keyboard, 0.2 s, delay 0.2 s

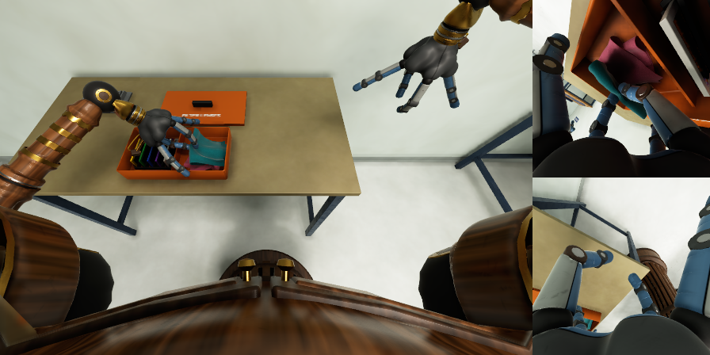R 432 442 525, 0 100 0, -26 0 -97, 48, tips 0 -33 179, 146 0 158, 0 34 179, -146 0 157. L -280 600 462, 62 79 0, -79 62 0, 0, tips 0 6 179, 115 0 177, 0 -13 180, -124 0 174. Base. Head 0 61. Camera 1530, 0 88 48, 100 0 0

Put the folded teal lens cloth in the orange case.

L> a1 z9 thumb 0 39 18 index 17 0 -11 middle 0 -45 26 ring -7 0 -5
